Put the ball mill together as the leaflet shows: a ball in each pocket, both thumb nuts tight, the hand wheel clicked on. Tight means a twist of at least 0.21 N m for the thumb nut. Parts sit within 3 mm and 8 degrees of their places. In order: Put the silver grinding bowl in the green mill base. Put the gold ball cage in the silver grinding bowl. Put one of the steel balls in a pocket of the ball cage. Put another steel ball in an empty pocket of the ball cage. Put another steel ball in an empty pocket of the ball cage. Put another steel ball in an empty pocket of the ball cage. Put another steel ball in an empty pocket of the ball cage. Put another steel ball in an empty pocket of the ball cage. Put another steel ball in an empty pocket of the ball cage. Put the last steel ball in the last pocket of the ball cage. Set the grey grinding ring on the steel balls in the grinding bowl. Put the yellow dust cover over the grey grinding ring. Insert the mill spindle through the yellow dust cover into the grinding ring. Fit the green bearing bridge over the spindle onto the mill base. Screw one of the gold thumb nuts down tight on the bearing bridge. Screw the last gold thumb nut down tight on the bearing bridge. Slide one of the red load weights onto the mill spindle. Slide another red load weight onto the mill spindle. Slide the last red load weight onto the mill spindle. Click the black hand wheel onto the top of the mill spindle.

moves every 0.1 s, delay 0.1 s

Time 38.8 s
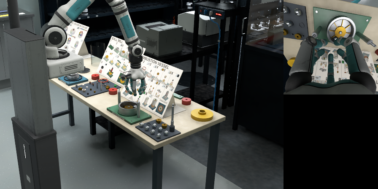C523 R495707753501600500514500599039t500472647i526492647m516523647r484522646l474492646e452555739

R511490448
R511502448
R510511450
R509524456
R507536463
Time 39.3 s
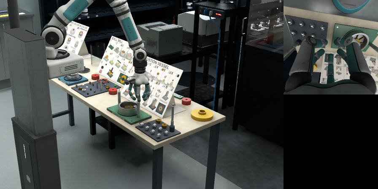C523 R501707725500600501514499599039t500472647i527491647m517523647r484522646l474492646e453553723

R504544475
R502546486
R500538494
R499527499
R499513500
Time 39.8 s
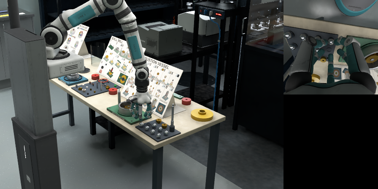C523 R503729716500600500514500599039t500472647i527491647m517523647r484522646l474492646e468570716

R499503500
hold
hold
hold
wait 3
R498508500t500502500i498501500m499498500r501499500l501500500
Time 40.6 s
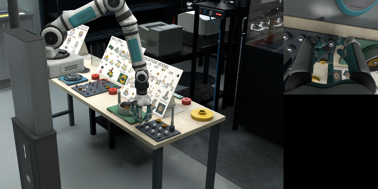C523 R503732716500600500514500599039t500472647i527491647m517523647r484522646l474492646e469573716

R498516500t500506500i495502500m496495500r503496500l504501500
R499517500t500509500i492503500m495493500r505494500l508502500
R499513499t500506500i490503500m495493500r506492500l510503500
R498507499t500506499i494502499r503496500l505502500
Rt500504500i495502500m497496500r503496500l505502500
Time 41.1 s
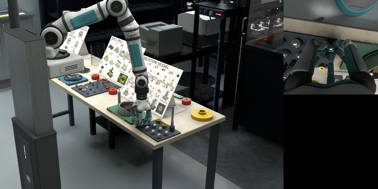C523 R503739716500600500514500599024t500480647i519494647m512516647r489516647l481494647e472579716

Rt500504498i495502497m497495497r502496497l504501497
Rt500508495i488504493m492489492r507490493l511503493
R499498500t500512493i483505489m489484488r511485489l517505489
R499489500t500512493i483505490l517506490
R498477500
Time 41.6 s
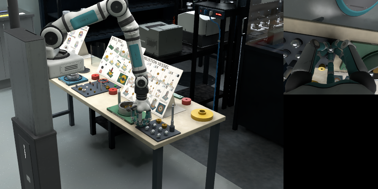C523 R503738716500600500514500599019t500482646i516495646m510514646r489514646l483494646e472579716

R496463502m490486490l516506491
R492454505
R485453511
R477458519
R471469528
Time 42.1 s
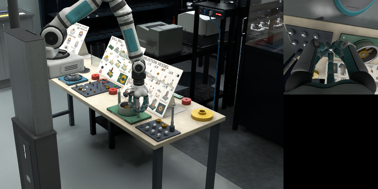C523 R498717719501600500514500599019t500483646i516495646m510514646r489514646l483494646e462562718

R469479535
R473489541
R479498546
R487505549
R495509550
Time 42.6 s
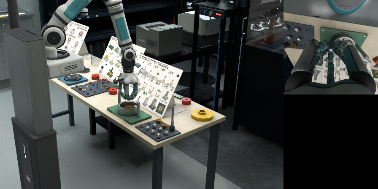C523 R485710741501600499514501599019t500483646i516495646m510514646r489514646l483494646e451551731

R503514549
R508519546
R510526536
R509530524
R505526511
